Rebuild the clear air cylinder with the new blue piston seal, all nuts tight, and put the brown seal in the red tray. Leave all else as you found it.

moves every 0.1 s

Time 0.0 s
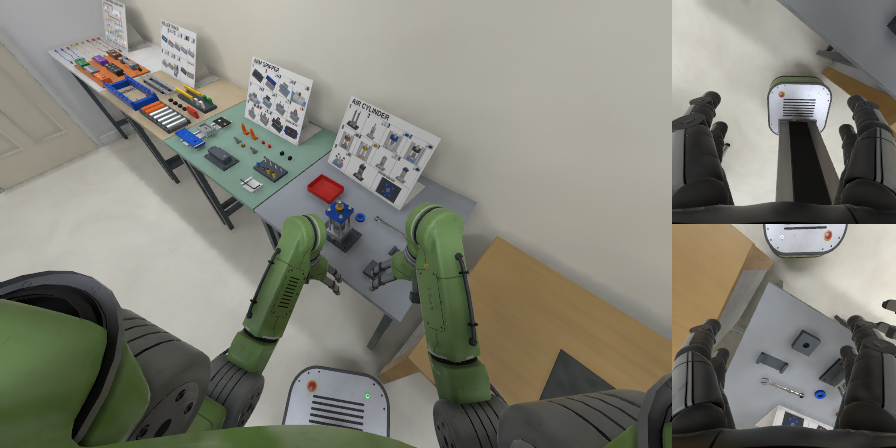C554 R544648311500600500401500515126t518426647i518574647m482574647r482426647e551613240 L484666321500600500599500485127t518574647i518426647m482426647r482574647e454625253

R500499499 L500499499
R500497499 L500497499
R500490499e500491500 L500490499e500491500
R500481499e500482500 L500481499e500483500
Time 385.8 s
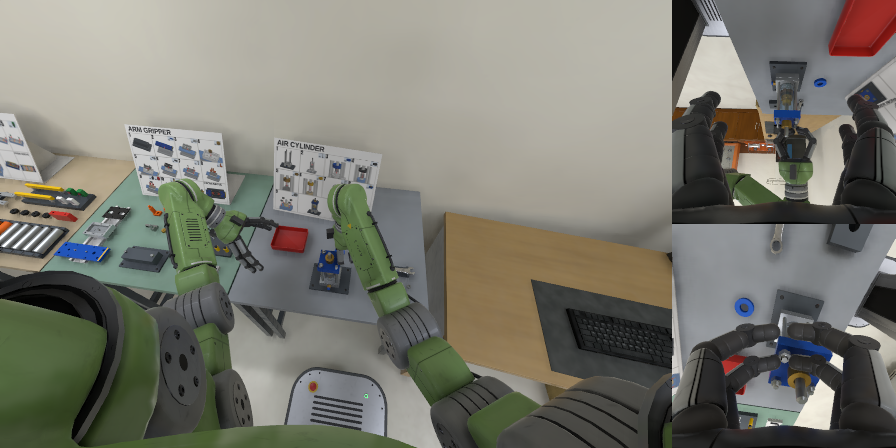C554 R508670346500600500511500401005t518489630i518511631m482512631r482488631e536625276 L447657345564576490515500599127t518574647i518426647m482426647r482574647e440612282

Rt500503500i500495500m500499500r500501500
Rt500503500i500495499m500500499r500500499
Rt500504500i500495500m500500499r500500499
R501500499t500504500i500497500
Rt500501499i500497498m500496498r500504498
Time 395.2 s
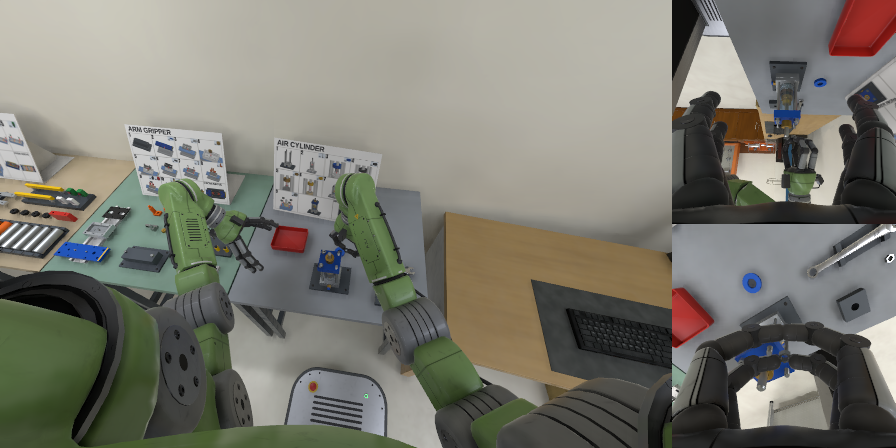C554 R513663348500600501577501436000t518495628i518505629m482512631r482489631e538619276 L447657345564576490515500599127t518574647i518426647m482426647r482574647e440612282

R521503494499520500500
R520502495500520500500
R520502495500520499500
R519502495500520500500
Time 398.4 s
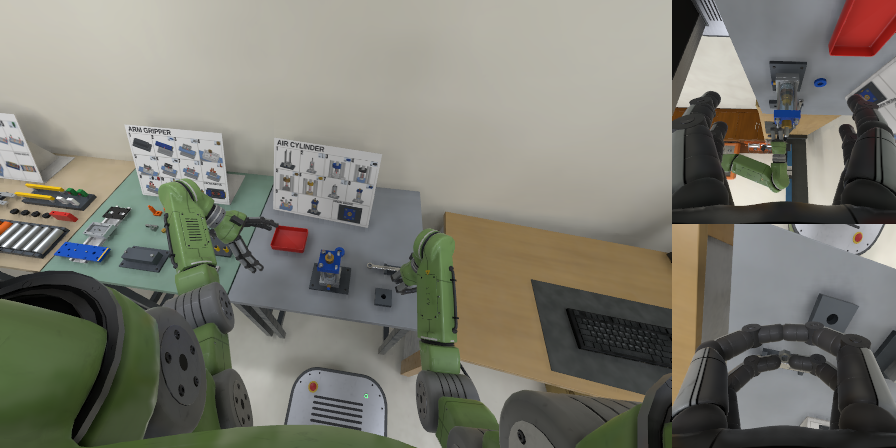C554 R560689324500600500401500490000t518495628i518505629m482512631r482489631e553641249 L447657345564576490515500599127t518574647i518426647m482426647r482574647e440612282

R511513491500519500500
R509517493500516500500
R506523494500511500500
R504529497500506500500
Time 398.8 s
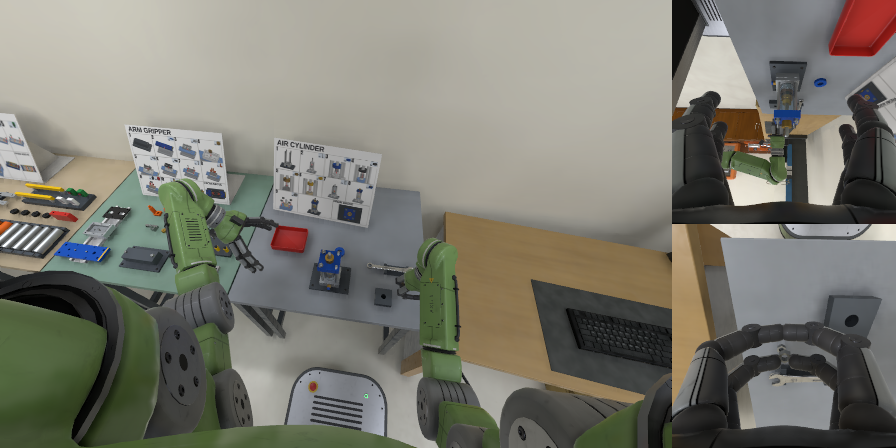C554 R564696322500600500401500513000t518495628i518505629m482512631r482489631e553642246 L447657345564576490515500599127t518574647i518426647m482426647r482574647e440612282

R502529498
R500522499501501500500
R499513499
hold
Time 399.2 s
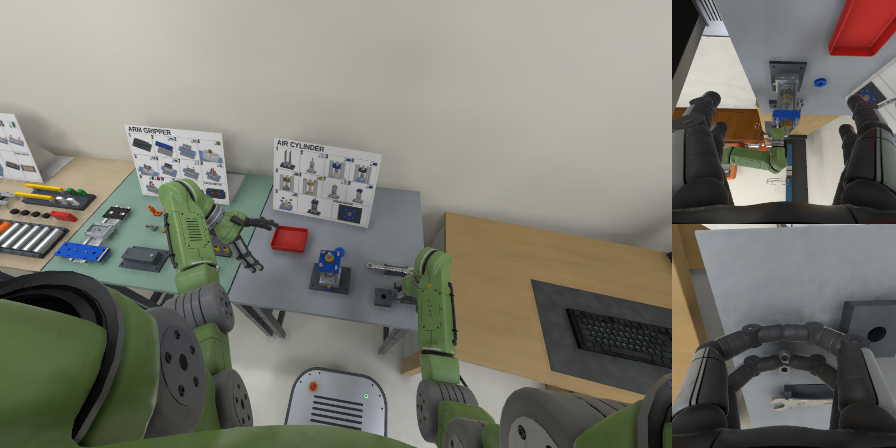C554 R564706322500600500401500515000t518495628i518505629m482512631r482489631e553643245 L447657345564576490515500599127t518574647i518426647m482426647r482574647e440612282

hold
hold
hold
R501501499
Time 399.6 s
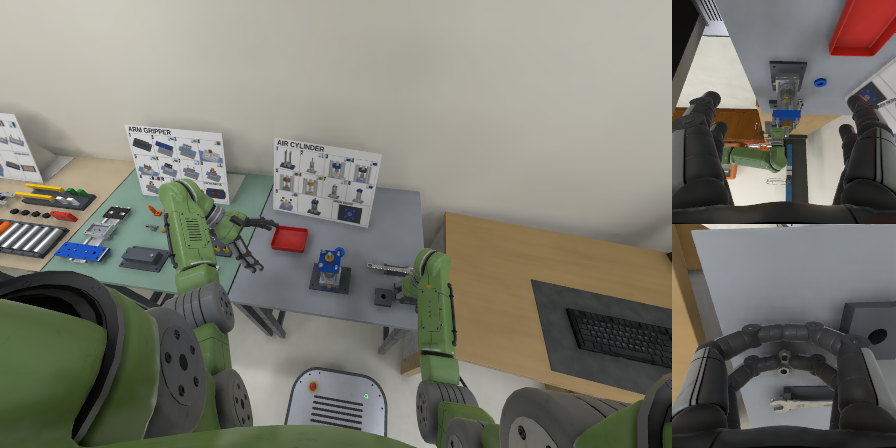C554 R564706322500600500401500515000t518495628i518505629m482512631r482489631e553644245 L447657345564576490515500599127t518574647i518426647m482426647r482574647e440612282

R501503498
R501504498
R500503499
R500501499
hold
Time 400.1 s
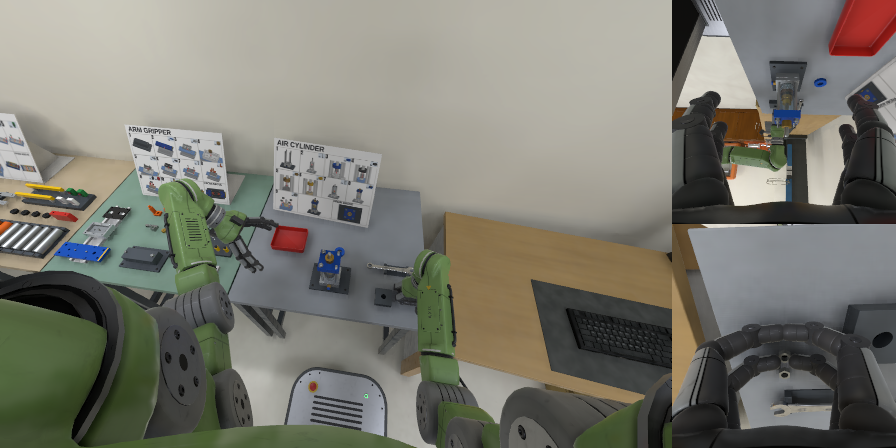C554 R564707321500600500401500515000t518495628i518505629m482512631r482489631e553644245 L447657346564576490515500599127t518574647i518426647m482426647r482574647e440612282

hold
Rm500469474r500531474
Rt500511491i500481485m500475481r500525481
Rt500499498i500497496m500490493r500510493
Rt500491502i500509502m500502499r500497499
Rt500491502i500511502m500504499r500495499
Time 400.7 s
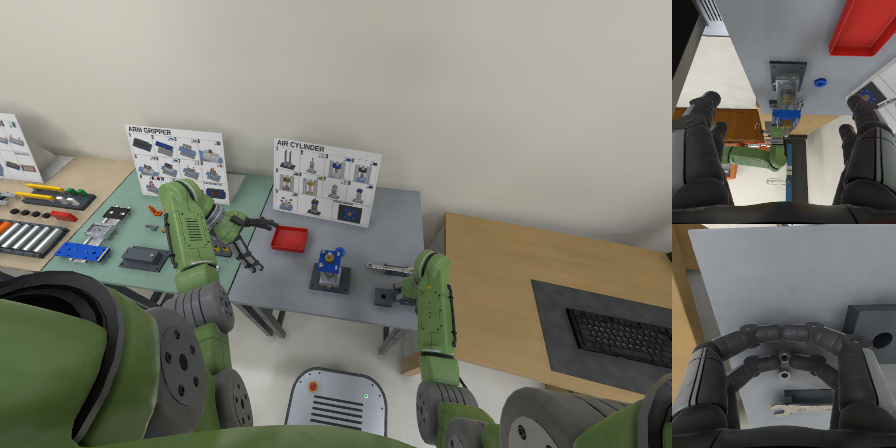C554 R564708321500600500401500515000t518492628i518505628m482512630r482489630e553644245 L447657346564576490515500599127t518574647i518426647m482426647r482574647e440612282

Rt500493502r500495500
Rm500503501
Rr500499501
hold
hold
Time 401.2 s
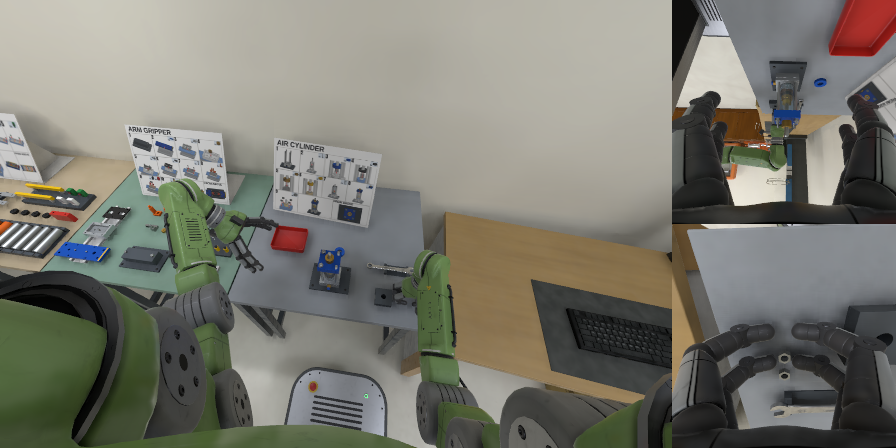C554 R564708321500600500401500515015t518484630i518515630m482516631r482484631e553644245 L447657345564576490515500599127t518574647i518426647m482426647r482574647e440612282

R500496499e500507502
R500490499
R498483499
R495476499500501500500
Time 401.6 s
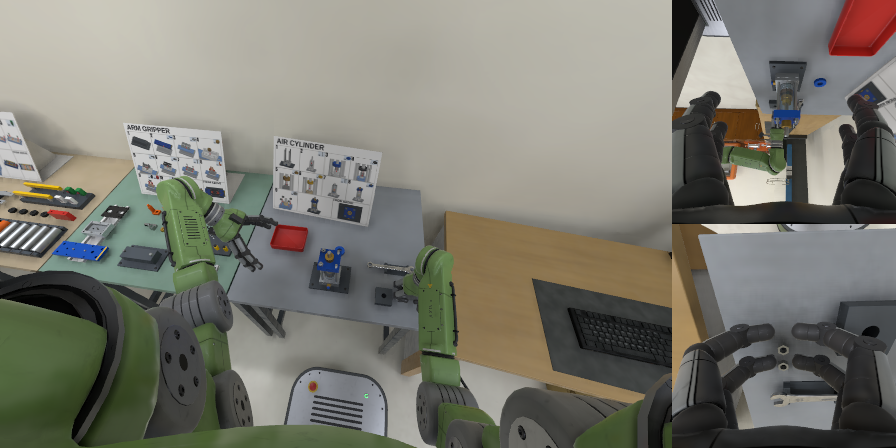C554 R563701321500600501401500515015t518484630i518515630m482516631r482484631e553644244 L447656345564576490515500599127t518574647i518426647m482426647r482574647e440610282

R489472497499503500500
R483469496499504500500
R476471495500505500500
R471473495500507500500
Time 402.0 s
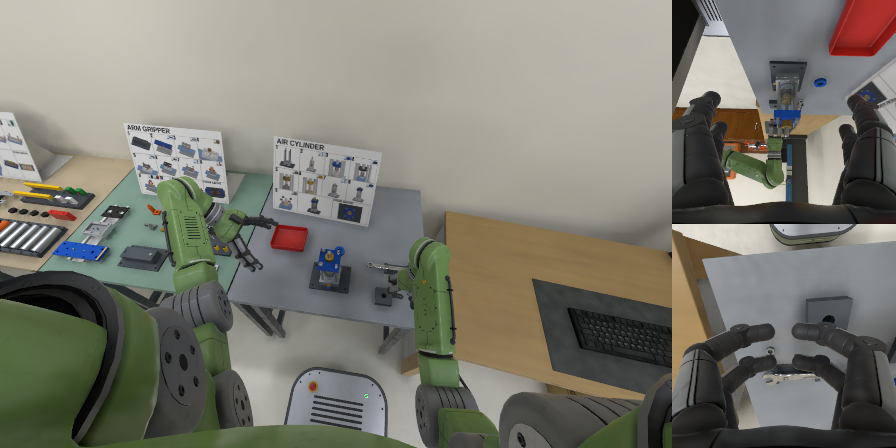C554 R555689320500600501402500522015t518484630i518515630m482516631r482484631e552642244 L447656345564576490515500599127t518574647i518426647m482426647r482574647e440611282

R469474494499507500500
R470474494499507501500
R470474494499507501500
R469474494500508501500
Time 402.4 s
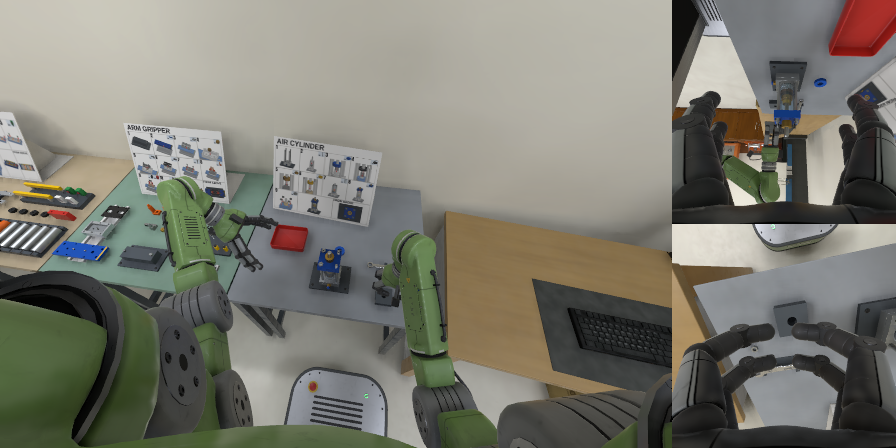C554 R543678318500600500405500532015t518484630i518515630m482516631r482484631e551640245 L447656345564576490515500599127t518574647i518426647m482426647r482574647e440611282

R469474494500507501500
R469474494499507501500
R469474493499507500500
R469474493500508500500
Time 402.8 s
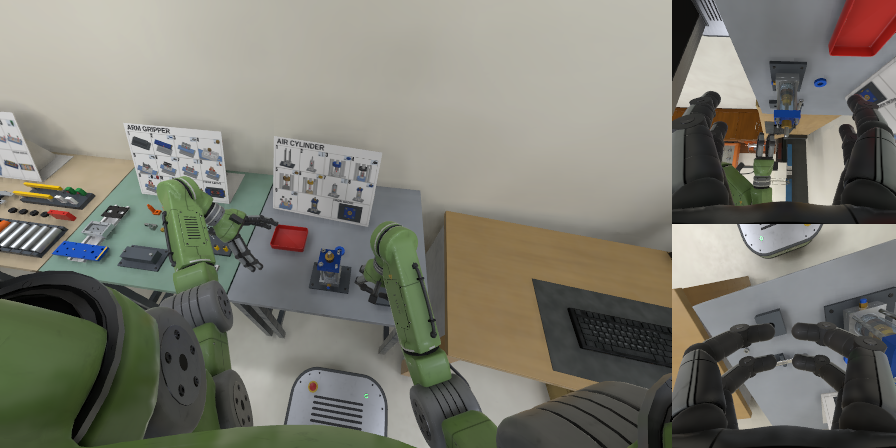C554 R531669316500600500409500540015t518484630i518515630m482516631r482484631e549634246 L447656345564576490515500599127t518574647i518426647m482426647r482574647e440611282

R469477495500509501500
R469480498500511501500
R468486502500514501500
R467491505500516501500
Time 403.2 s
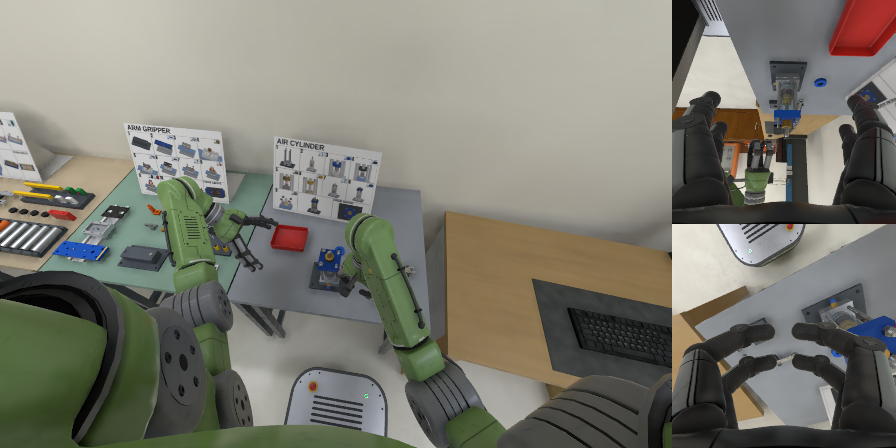C554 R516660316500600500418500557015t518484630i518515630m482516631r482484631e546626250 L447656346564576490515500599127t518574647i518426647m482426647r482574647e440611282

R467495507500518501500
R466496509500519501500
R466497509500519501500
R466498508500519501500
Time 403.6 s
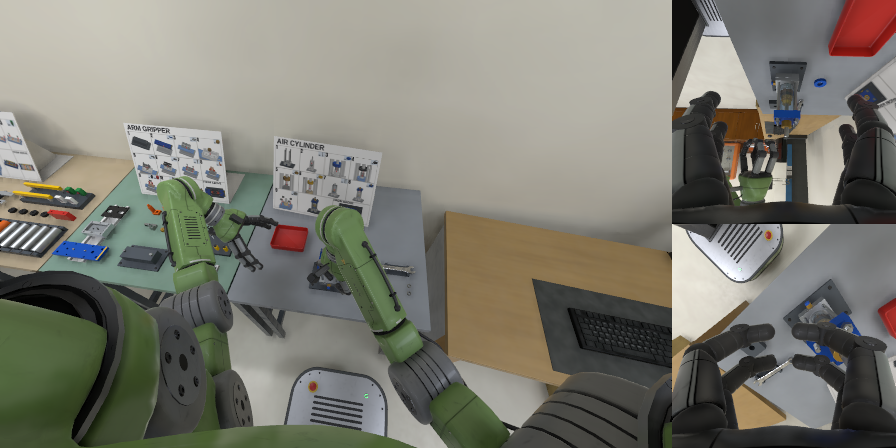C554 R502659320500600500436501577015t518484630i518515630m482516631r482484631e539624257 L447656345564576490515500599127t518574647i518426647m482426647r482574647e440611282

R468499510501519501500
R470500514501519501500
R474503519501518501500
R479507522500516501500
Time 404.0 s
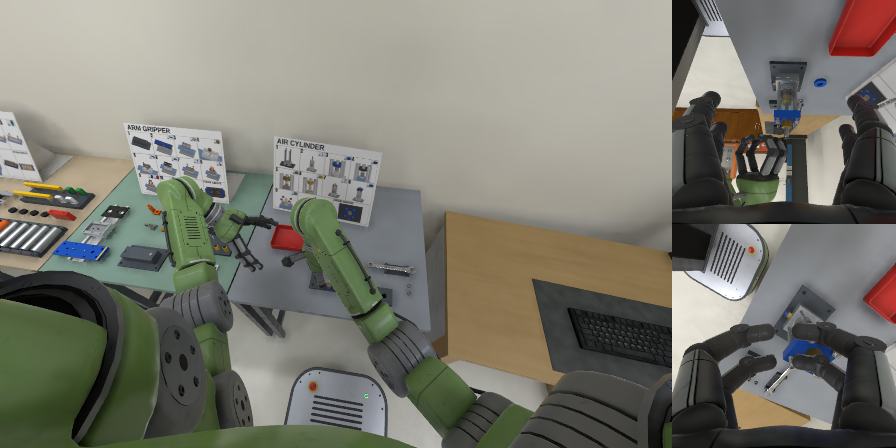C554 R491660326500600500456500590015t518484630i518515630m482516631r482484631e531625266 L447656345564576490515500599127t518574647i518426647m482426647r482574647e440611282

R486511522500513501500
R492513519501509501500
R497511512502505501500
R500508504501502501500
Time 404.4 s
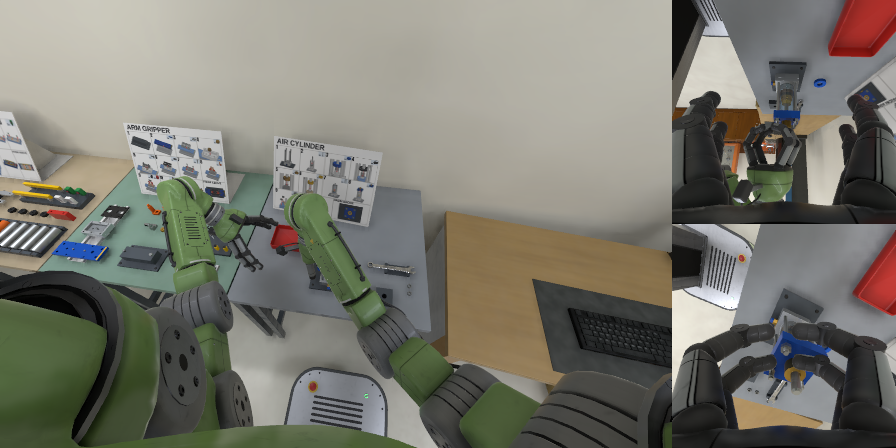C554 R486665333500600500470500595015t518484630i518515630m482516631r482484631e527627273 L448656345564576490515500599127t518574647i518426647m482426647r482574647e440611281

R502504500
Re504485495
hold
hold
R500502500
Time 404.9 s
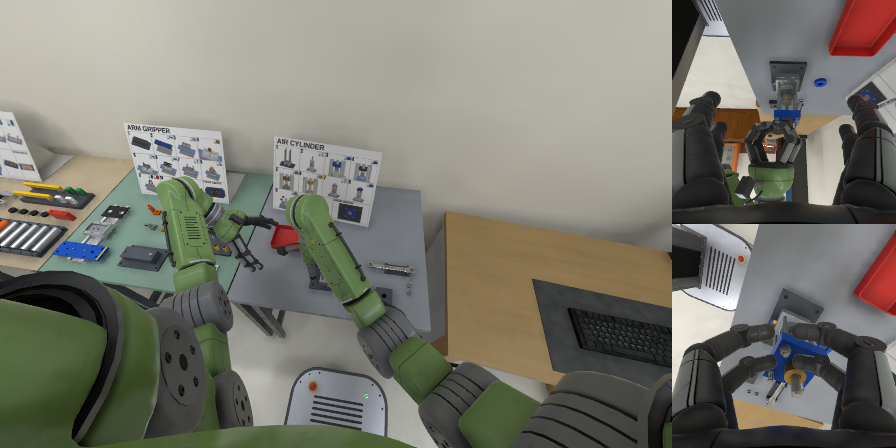C554 R486666334500600500470500595015t518484630i518515630m482516631r482484631e527628273 L447656345564576490515500599127t518574647i518426647m482426647r482574647e440611282

R500503500
R501504500
R501504499
R501504499
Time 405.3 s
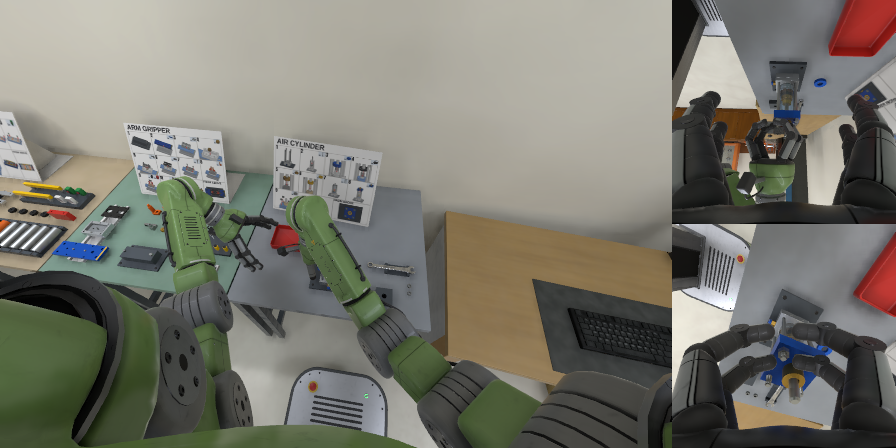C554 R486667334500600500470500595015t518484630i518515630m482516631r482484631e527628273 L447656345564576490515500599127t518574647i518426647m482426647r482574647e440611282

R501503499
R501501499501502500500
R501500499
hold
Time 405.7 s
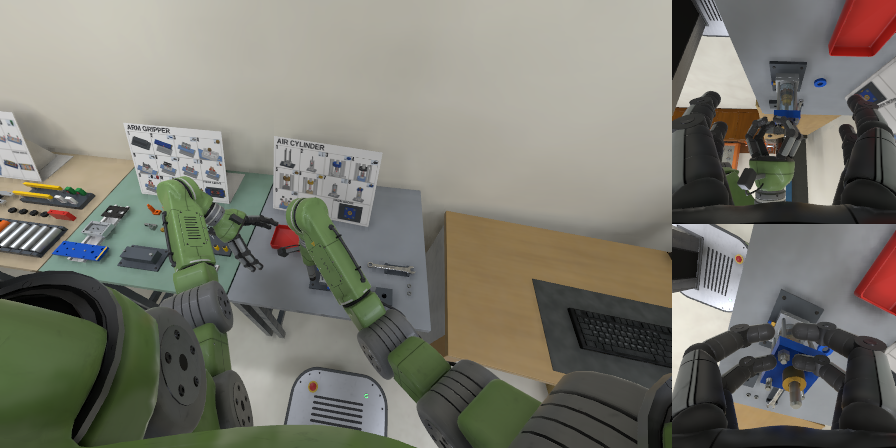C554 R486669334500600500471500596015t518484630i518515630m482516631r482484631e527629273 L447656345564576490515500599127t518574647i518426647m482426647r482574647e440611282

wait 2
Rt500505500i500495500m500495500r500505500
hold
Rt500505500m500495500r500505500
Rt500503500i500495500m500495499r500506499
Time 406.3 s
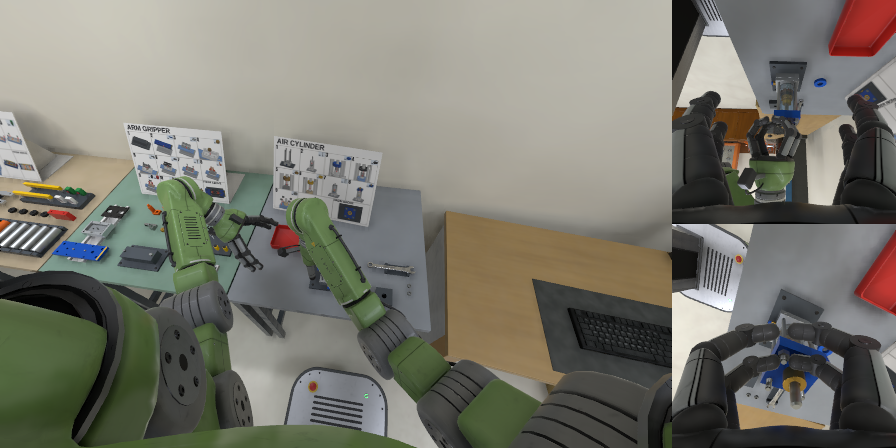C554 R486669334500600500471500596007t518489630i518511630m482512631r482488631e527629273 L447656345564576490515500599127t518574647i518426647m482426647r482574647e440611282

Rt500503500i500495500m500495500r500501499
Rt500503500i500495500m500499499
Rt500504500i500496500
Rt500504500m500500499r500501499
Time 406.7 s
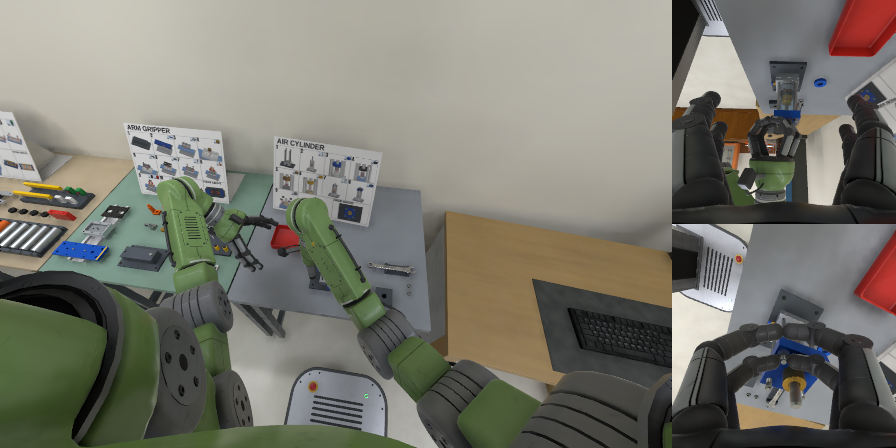C554 R486669334500600500471500596000t518492631i518507631m482511631r482487631e527629273 L447656345564576490515500599127t518574647i518426647m482426647r482574647e440611282

Rt500501499i500496498m500495498r500505498
Rt500507494i500486490m500485491r500515491
Rt500514488i500477481m500475482r500525482
Rt500519484i500472474m500468473r500531474
R501499498500492500500t500518485r500531473
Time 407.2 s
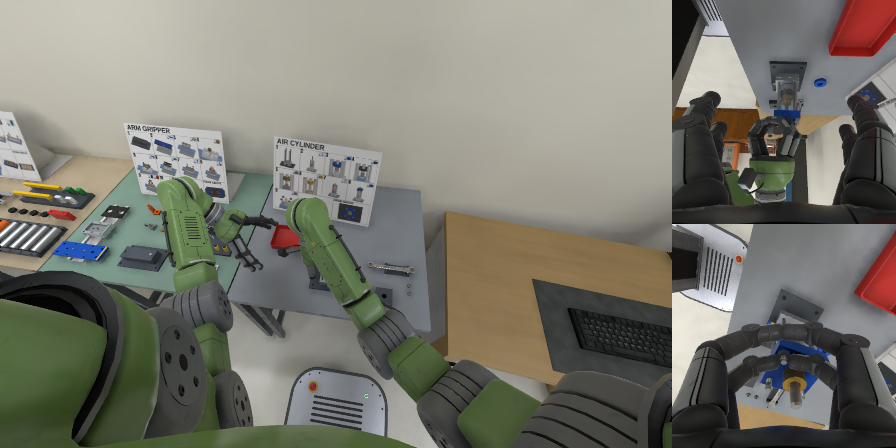C554 R486669334500600500471500596000t518494629i518504629m482511631r482488631e527629273 L447656345564576490515500599127t518574647i518426647m482426647r482574647e440611282

R502499495500476500500i500473476
R504499494500464500500
R505499494500460500500
R506499494500460500500
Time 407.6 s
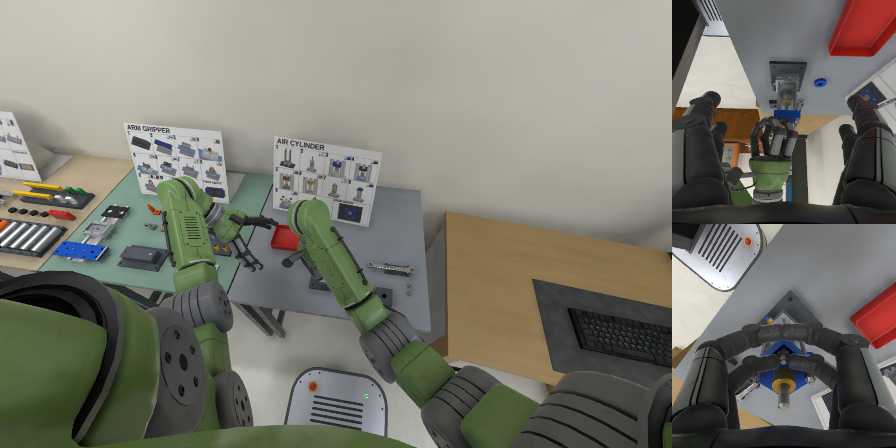C554 R487669333500600500434499575000t518495629i518504629m482511631r482487631e528629271 L448656345564576490515500599127t518574647i518426647m482426647r482574647e440611282

R506499495500460500500
R506499497500468500500
R504500498500484499500
hold
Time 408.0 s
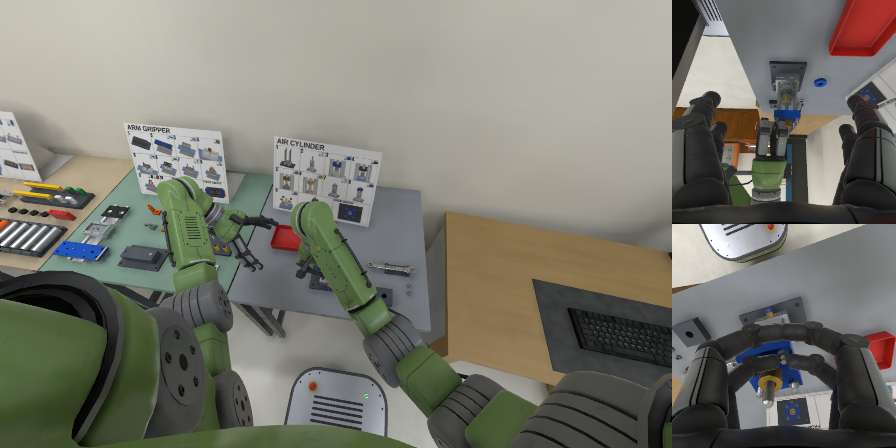C554 R488669332500600500408500540000t518495629i518504629m482511631r482487631e530628270 L448656345564576490515500599127t518574647i518426647m482426647r482574647e440611282

R501499499500500500500
hold
hold
Rt500515487i500476479m500471476r500529476
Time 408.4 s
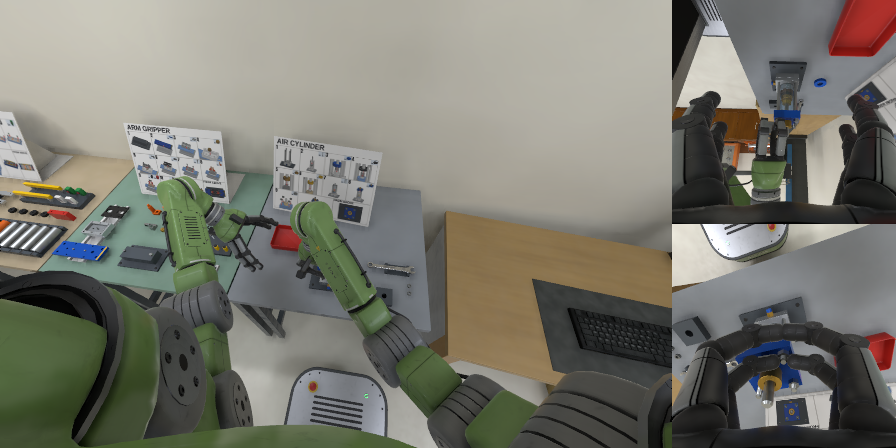C554 R488669331500600500408500540000t518495629i518504629m482511631r482487631e530628270 L448656345564576490515500599127t518574647i518426647m482426647r482574647e440611282

Rt500506494i500488490m500482487r500518487
Rt500494500i500505499m500498497r500503497
Rt500490502i500511502m500505499r500497499
Rm500506499
R501499499i500508502m500506500r500496500
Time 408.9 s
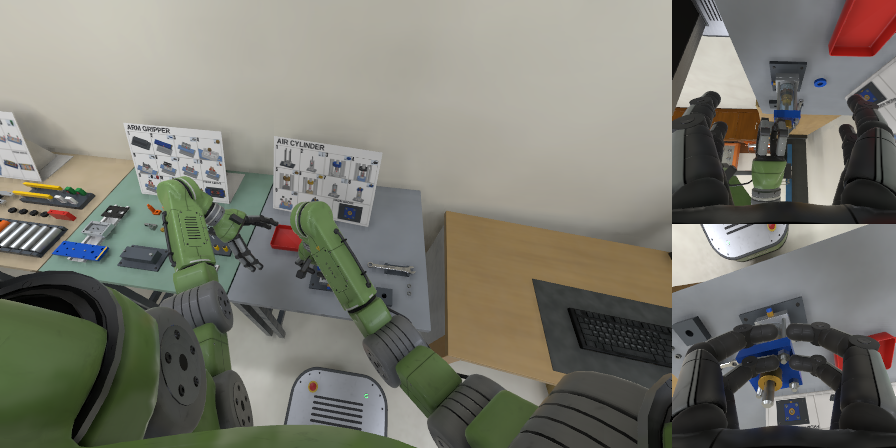C554 R488669331500600500408500540006t518487630i518510629m482512630r482487630e530628270 L447656345564576490515500599127t518574647i518426647m482426647r482574647e440611282

Rm500502501r500498501
hold
R500500500500510500500m500499500
R497500501500529500500
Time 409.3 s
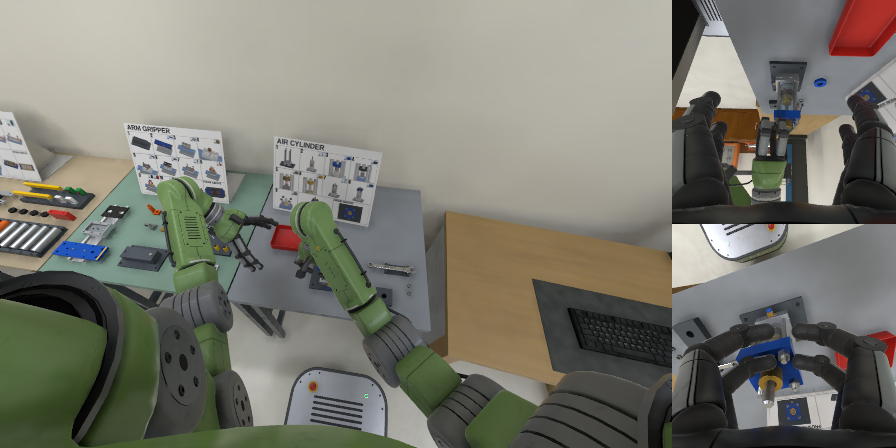C554 R488669332500600500410500544015t518484631i518515630m482516631r482484631e529628270 L447656345564576490515500599127t518574647i518426647m482426647r482574647e440611282

R495499503500543500500
R495499504500548500500
R497499505500549500500
R498499505500549500500
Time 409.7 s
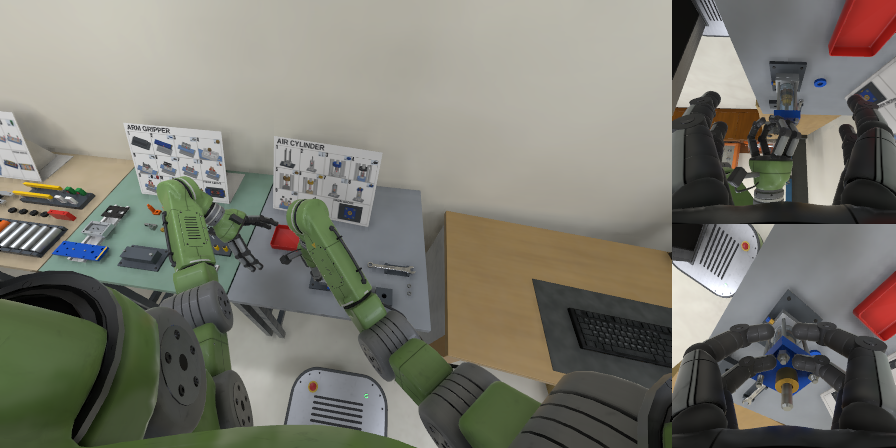C554 R486669333500600500448500585015t518484631i518515630m482516631r482484631e527629272 L447656345564576490515500599127t518574647i518426647m482426647r482574647e440611282

R499499504501538500500
R500499502501519500500
hold
hold
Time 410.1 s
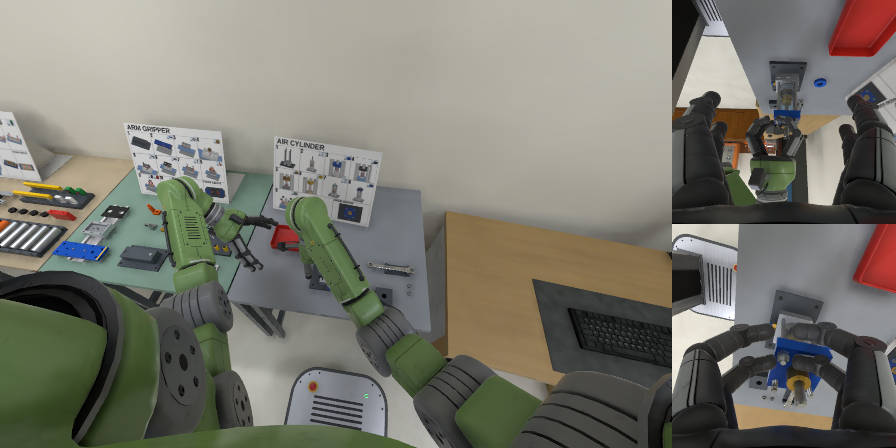C554 R486669335500600500489500599015t518484631i518515630m482516631r482484631e527629274 L447656345564576490515500599127t518574647i518426647m482426647r482574647e440611281

R501499498500500501500
hold
hold
Rt500505500i500495500m500495500r500505500
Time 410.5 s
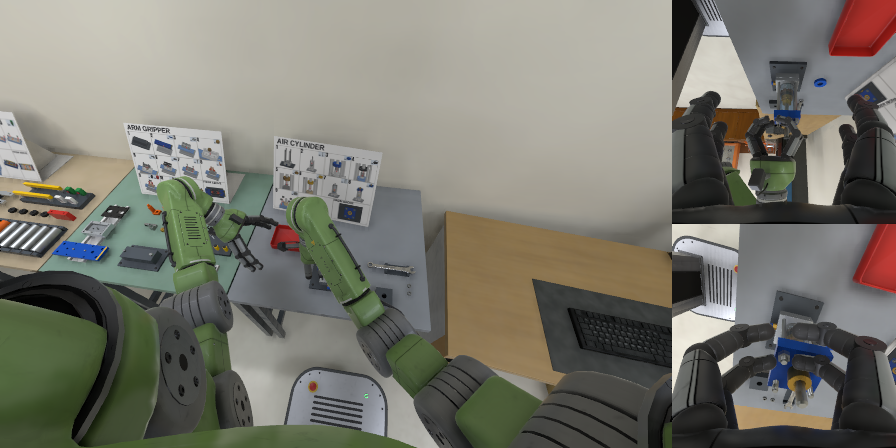C554 R485669335499600500489500599015t518484631i518515630m482516631r482484631e527629274 L447656345564576490515500599127t518574647i518426647m482426647r482574647e440611282

R502499499
Rt500505500i500495500m500495500r500506500
Rt500504500i500495500m500495500r500506500
Rt500503500i500495500m500499500r500501499
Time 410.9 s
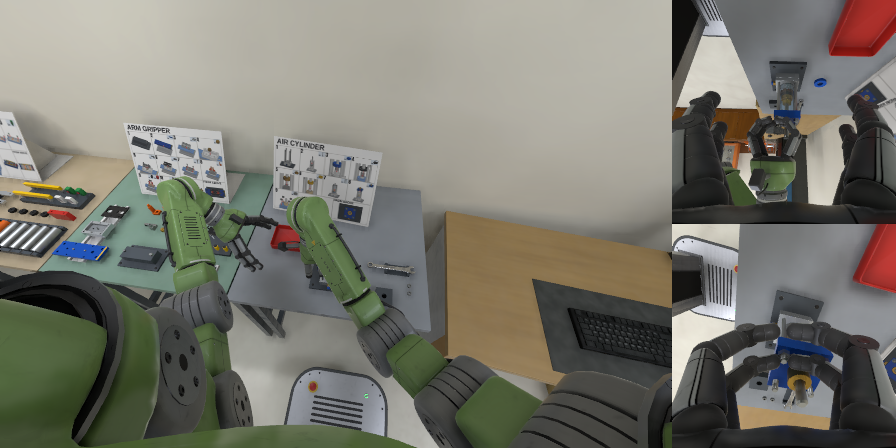C554 R486669335499600500489500599005t518489631i518510630m482511631r482488632e527629274 L447656345564576490515500599127t518574647i518426647m482426647r482574647e440611282

Rt500504500i500495500m500500499
Rt500504500i500496500m500500499
Rt500500499i500499500m500498499r500502499
Rt500504496i500492495m500490495r500510495
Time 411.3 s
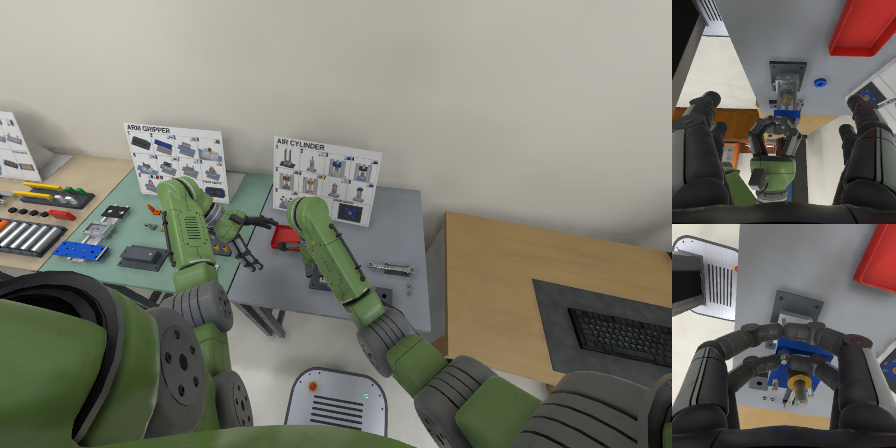C554 R486669335499600500489500599000t518493631i518506631m482511631r482488631e527629274 L447656345564576490515500599127t518574647i518426647m482426647r482574647e440611282

Rt500511491i500482486m500480487r500521487
Rt500518485i500474476m500471476r500530476
Rt500518485i500473475m500469473r500532473
R501499497500490500500
R502499495500471500500
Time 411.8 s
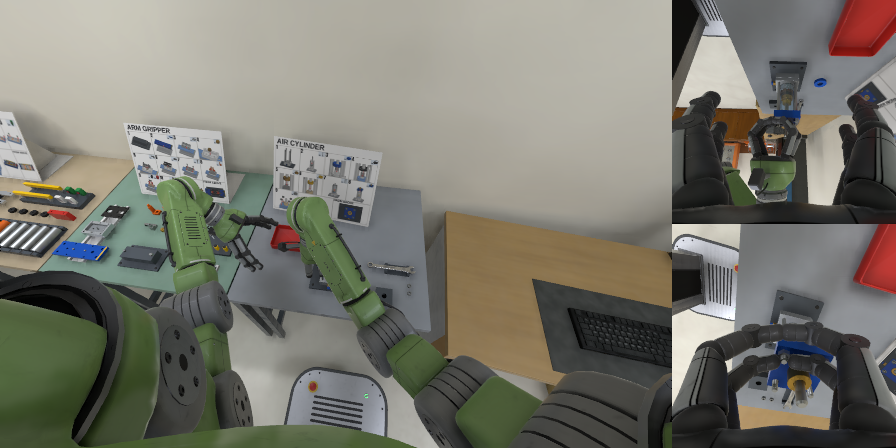C554 R486669335499600500488500599000t518495629i518504629m482512631r482488631e527629273 L447656345564576490515500599127t518574647i518426647m482426647r482574647e440611282

R503499493500457500500
R505499492501452500500i500474477
R506499493501451500500
R507499494500451500500
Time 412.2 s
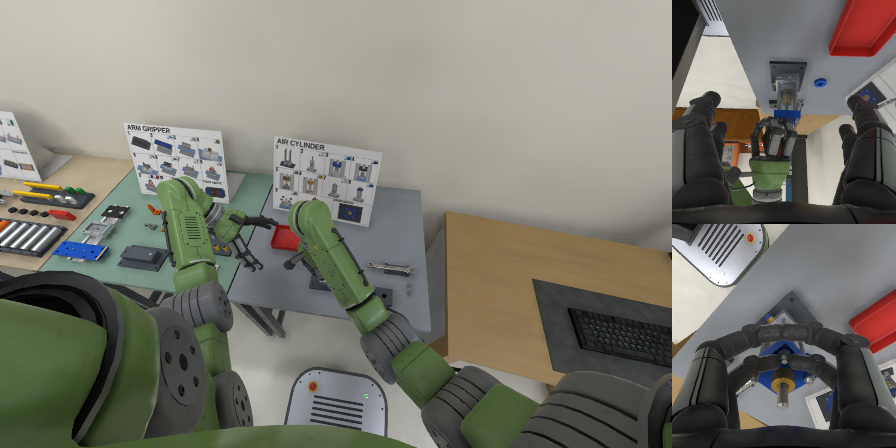C554 R487669333499600500434499575000t518495629i518504629m482512631r482488631e529629271 L448656345564576490515500599127t518574647i518426647m482426647r482574647e440611282

R506499496500462499500
R504499497500480499500
hold
hold
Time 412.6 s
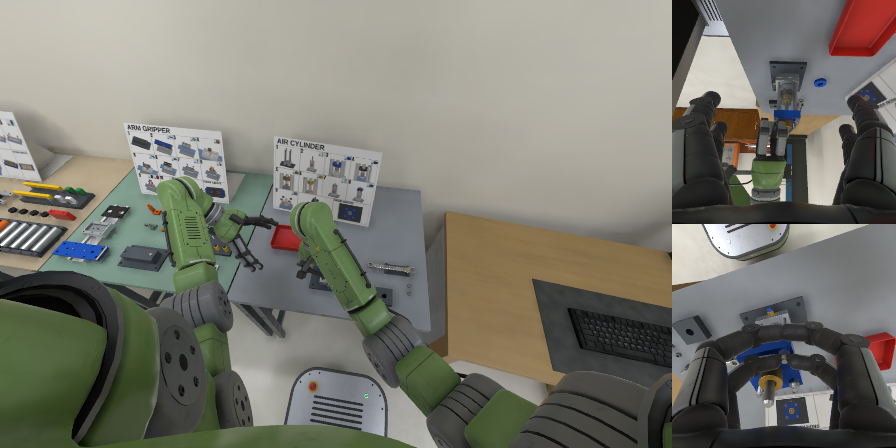C554 R489669331500600500408500539000t518495629i518504629m482512631r482488631e530629270 L448656345564576490515500599127t518574647i518426647m482426647r482574647e440611282

R501500499
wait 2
Rt500515488i500476480m500471476r500529476
Rt500506495i500488491m500482488r500518487
Rt500494500i500505499m500497497r500502496
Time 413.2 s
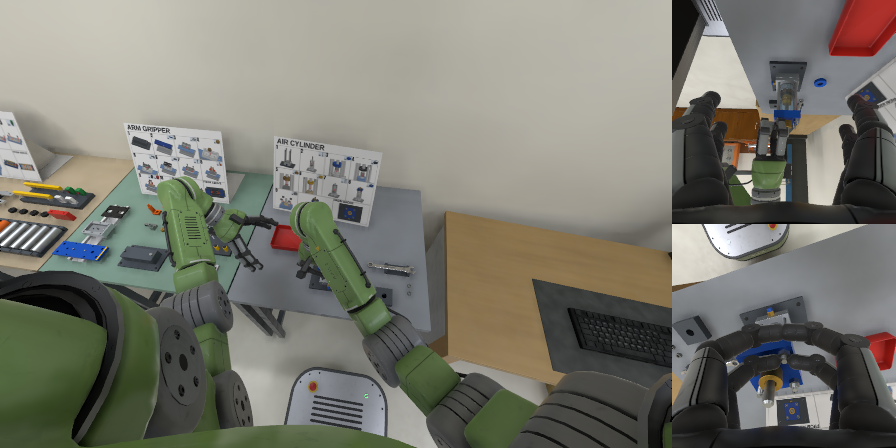C554 R488669332500600500408500540000t518494629i518504629m482512631r482488631e529629270 L447656345564576490515500599127t518574647i518426647m482426647r482574647e440611282

Rt500490502i500511502m500504500r500496499
Rr500495499
Rm500505500
Rm500502500r500498501
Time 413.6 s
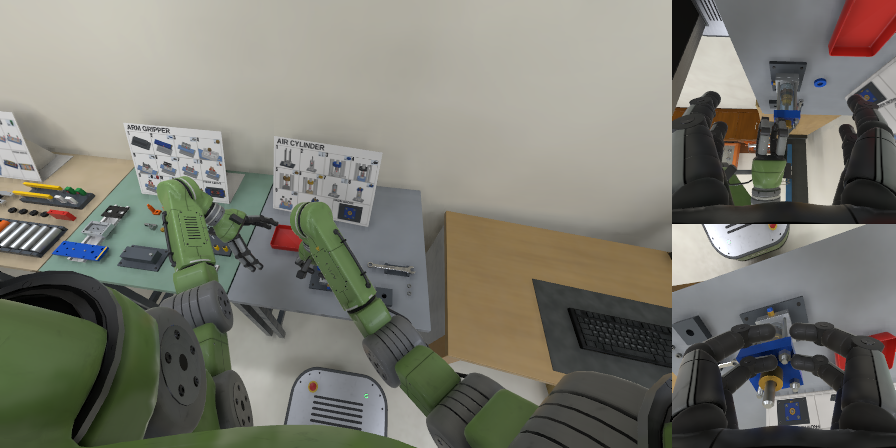C554 R489669331500600500408500540013t518485631i518514630m482515631r482484630e529629270 L447656345564576490515500599127t518574647i518426647m482426647r482574647e440611282

hold
R499499499500511501500i500501500
R497499501500529501500
R496499503500543500500
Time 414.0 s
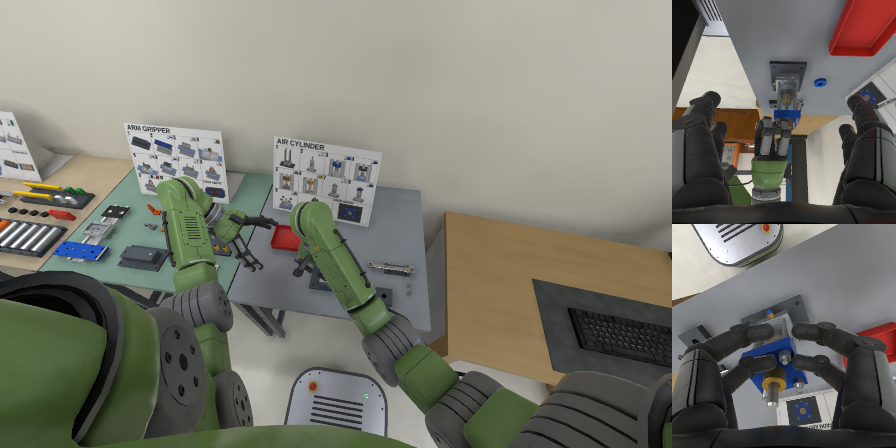C554 R488669332500600500413500550015t518484631i518515631m482516630r482484631e529629270 L447656345564576490515500599127t518574647i518426647m482426647r482574647e440611282

R496499505500548500500
R497499506500549500500
R498499506500549500500
R499499504500538500500
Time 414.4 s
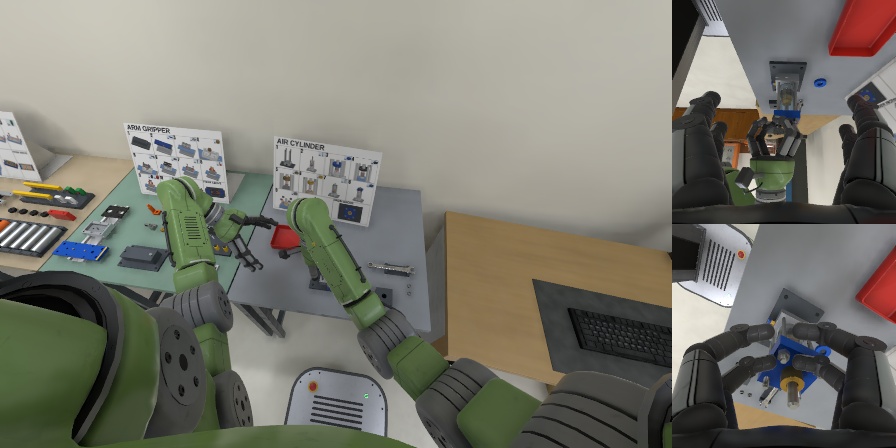C554 R486669334500600500464500593015t518484631i518515631m482516630r482484631e527630273 L447656345564576490515500599127t518574647i518426647m482426647r482574647e440611282

R500499501501519501500
R501499499
R502499498500500500500
hold
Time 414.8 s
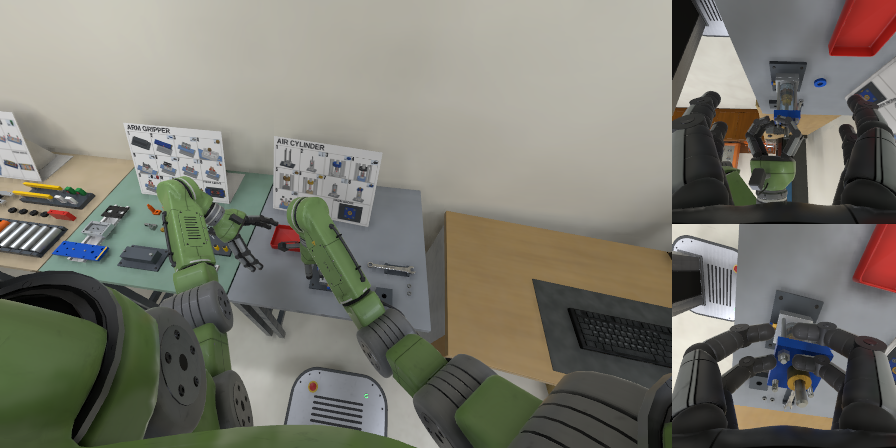C554 R486669335500600500489500599015t518484631i518515631m482516630r482484631e527630274 L447656345564576490515500599127t518574647i518426647m482426647r482574647e440611282

hold
hold
Rt500505500i500495500m500495500r500505500
R500500499
Rt500505500i500495500m500495500r500505500
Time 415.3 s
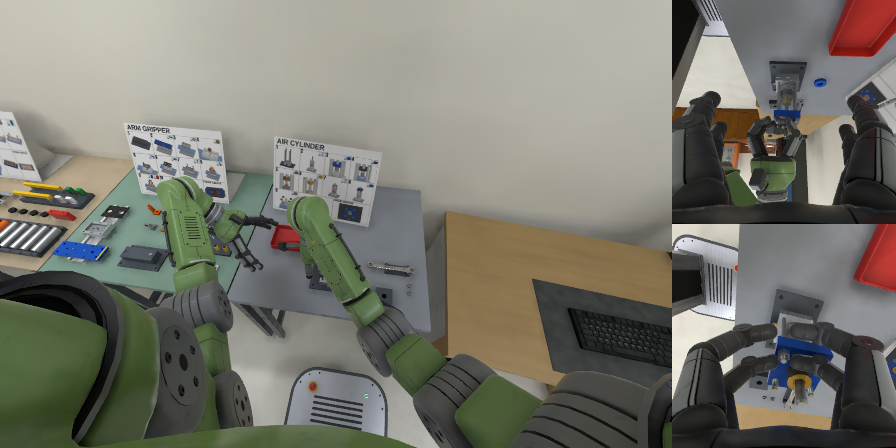C554 R486669335500600500489500599011t518487631i518514631m482514631r482486631e527630274 L447656345564576490515500599127t518574647i518426647m482426647r482574647e440611282

Rt500504500i500495500m500495500r500506500
Rt500503500i500495500m500495500r500501499
Rt500503500i500495500m500500499
Rt500504500i500496500m500500499
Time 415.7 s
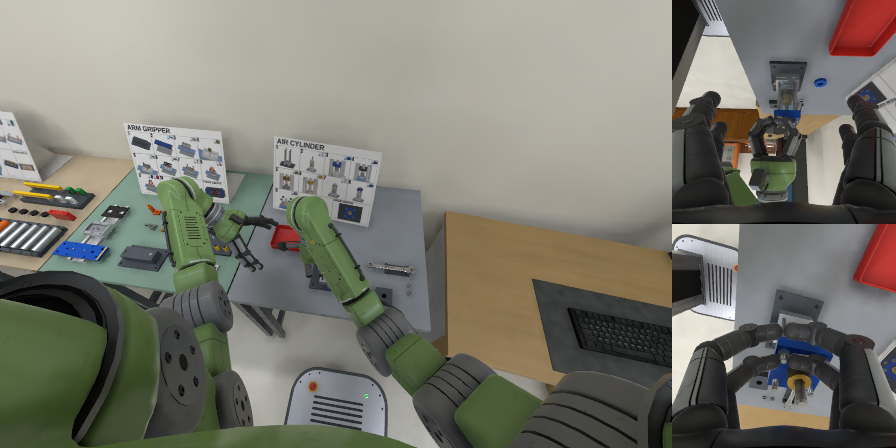C554 R486669335500600500489500599000t518492631i518507631m482511632r482487631e527630274 L447656345564576490515500599127t518574647i518426647m482426647r482574647e440611282

Rt500502500i500499500m500498499
Rt500504496i500492494m500490495r500510495
Rt500510491i500482486m500480487r500520487
Rt500517485i500473476m500471476r500529477
Rt500518485i500472475m500469473r500532474
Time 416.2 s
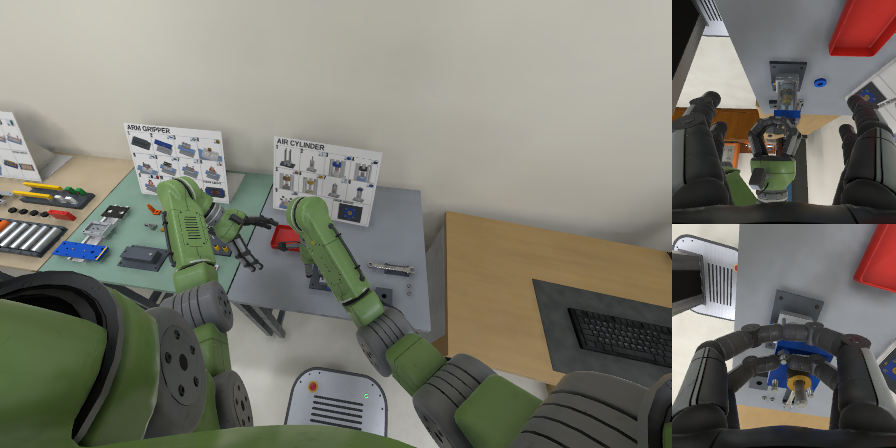C554 R486669335500600500489500599000t518494629i518504629m482511631r482487631e527630274 L447656345564576490515500599127t518574647i518426647m482426647r482574647e440611282

R501499497500490500500i500473476
R502499494500471500500
R503499492501457500500m500468473
R504499492501452500500
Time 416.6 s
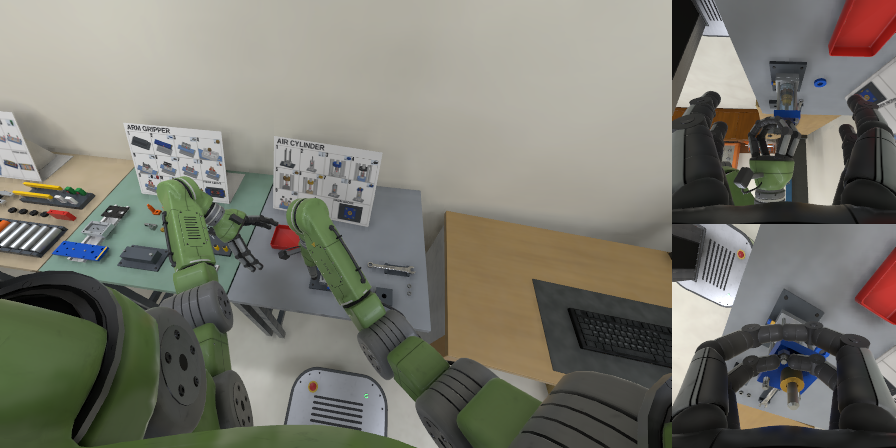C554 R486669334500600500455500589000t518495629i518504629m482511631r482488631e528630272 L448656345564576490515500599127t518574647i518426647m482426647r482574647e440611282

R506499493500452500500
R507500494499451500500
R506500495500462500500r500531473
R504500497500481500500
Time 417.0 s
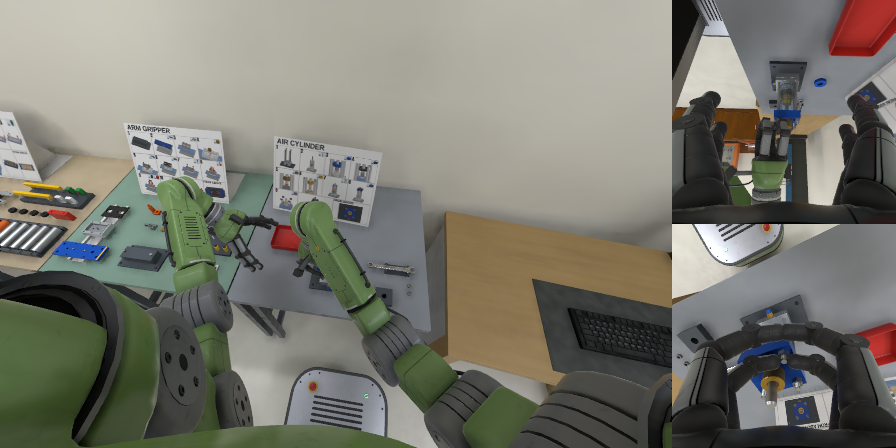C554 R488669332499600500410499544000t518495629i518504629m482511631r482488631e529629270 L447656345564576490515500599127t518574647i518426647m482426647r482574647e440611282

Rm500468472
hold
R501500498500500500500
Re499495500
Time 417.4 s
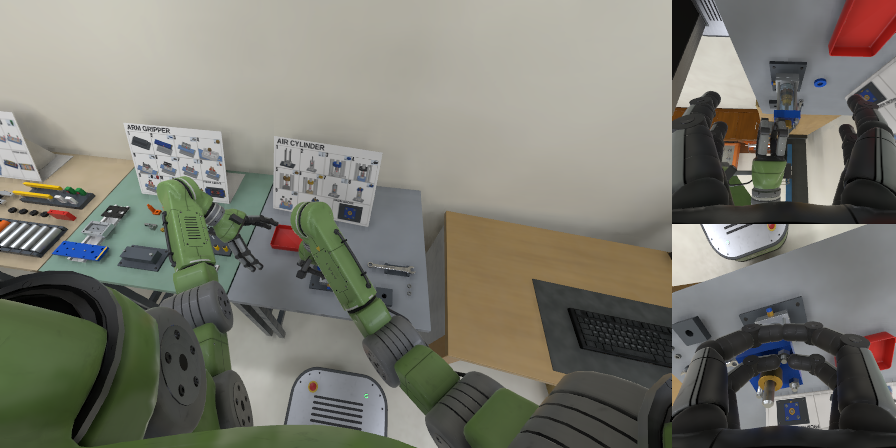C554 R488669331500600500408499540000t518495629i518504629m482511631r482488631e530629270 L447656345564576490515500599127t518574647i518426647m482426647r482574647e440611282

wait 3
Rt500515488i500476479m500470475r500529476
Rt500506494i500488490m500482487r500518487
Rt500494501i500505500m500498497r500503497
Rt500490502i500511502m500504499r500497499
